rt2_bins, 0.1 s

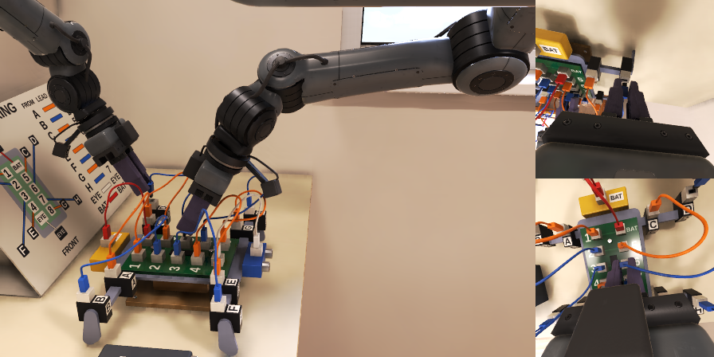R 316 211 111, 6 48 -88, 99 -13 0, 13. L 454 314 119, -7 -51 -86, 99 -13 0, 13. Base. Camera -445 100 504, 92 -2 -38, -2 -100 0

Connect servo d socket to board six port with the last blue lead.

0 129 128 128 128 126 128 254 128 127 127 128 128 128 255 128 128 128
